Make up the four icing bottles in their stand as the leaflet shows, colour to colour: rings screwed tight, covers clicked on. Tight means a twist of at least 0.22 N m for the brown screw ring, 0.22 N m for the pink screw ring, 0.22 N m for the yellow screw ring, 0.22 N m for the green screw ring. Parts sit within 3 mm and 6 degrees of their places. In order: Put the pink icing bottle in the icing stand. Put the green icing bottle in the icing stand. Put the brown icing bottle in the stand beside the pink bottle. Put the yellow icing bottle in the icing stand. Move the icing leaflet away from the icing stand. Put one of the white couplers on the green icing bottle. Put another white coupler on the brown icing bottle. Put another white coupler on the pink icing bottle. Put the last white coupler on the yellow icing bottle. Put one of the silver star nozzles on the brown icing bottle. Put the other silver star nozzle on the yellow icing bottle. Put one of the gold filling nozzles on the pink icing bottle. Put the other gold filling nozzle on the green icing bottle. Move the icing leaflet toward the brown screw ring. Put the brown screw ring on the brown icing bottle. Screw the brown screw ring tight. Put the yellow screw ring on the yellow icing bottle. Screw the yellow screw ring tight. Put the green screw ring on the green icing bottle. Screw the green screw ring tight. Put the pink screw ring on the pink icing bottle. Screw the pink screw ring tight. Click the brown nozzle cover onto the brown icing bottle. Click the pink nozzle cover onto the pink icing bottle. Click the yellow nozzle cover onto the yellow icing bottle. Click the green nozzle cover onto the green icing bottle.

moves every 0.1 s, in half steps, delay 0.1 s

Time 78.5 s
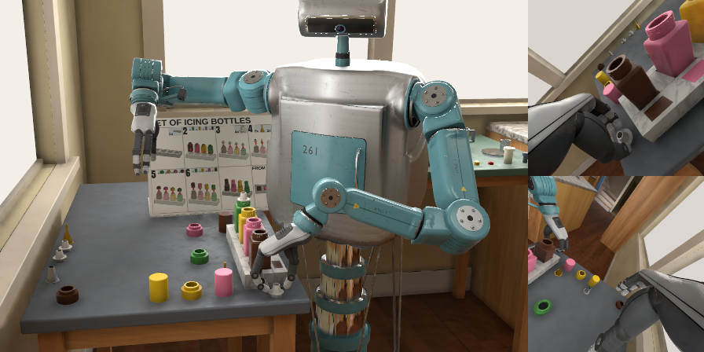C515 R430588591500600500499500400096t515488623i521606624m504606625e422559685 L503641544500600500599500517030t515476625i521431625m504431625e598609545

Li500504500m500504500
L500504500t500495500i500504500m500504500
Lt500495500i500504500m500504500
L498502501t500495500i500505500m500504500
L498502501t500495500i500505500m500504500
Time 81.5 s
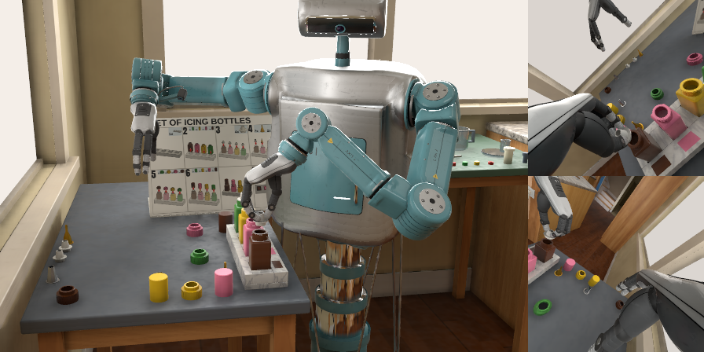C515 R430588591500600500499500400096t515488623i521606624m504606625e422559685 L495609562499600500599501516009t515464624i521439625m504443625e576600540

L500514500
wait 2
L500500500
hold
L501502502
L501504502
L498508501
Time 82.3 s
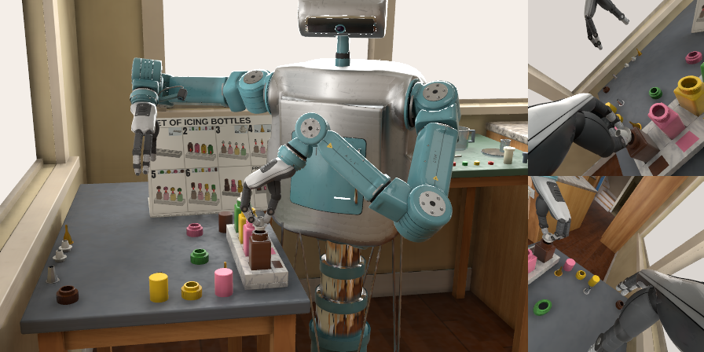C515 R430588591500600500499500400096t515488623i521606624m504606625e422559685 L495611562499600500599501516009t515464624i521439625m504443625e577601541

L498510501
L500510500
L500508500
L500508500
L500508500
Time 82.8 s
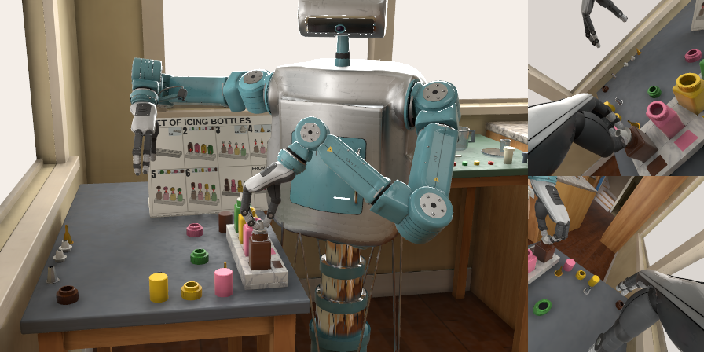C515 R430588591500600500499500400096t515488623i521606624m504606625e422559685 L495614562499600500599501516009t515464624i521439625m504443625e578602541

L500506500
Lt502492498
hold
hold
hold
